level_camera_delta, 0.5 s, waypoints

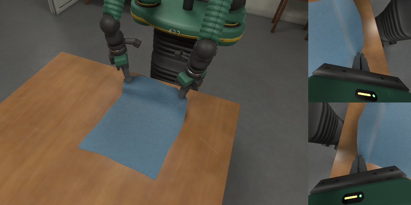R -76 679 784, 22 97 3, 15 0 -99, 2. L 150 679 695, -14 97 18, 79 0 62, 2. Base. Camera 740, 4 72 69, 100 -5 0

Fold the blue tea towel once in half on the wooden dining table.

R475451458501525476498 L486451455517473517503 B500500500
